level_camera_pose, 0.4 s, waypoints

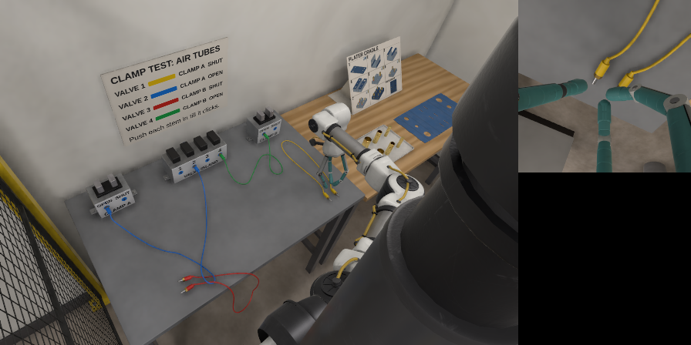R 367 1017 785, 16 96 -25, 84 0 54, 17, tips 0 -29 199, 7 5 200, -7 4 199. Base. Camera 1955, 6 78 63, 100 -8 0
R592754446516596475584500554017t500500500i500500500m500500500 B500500500

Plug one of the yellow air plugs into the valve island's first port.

R592771446516596475583500556017
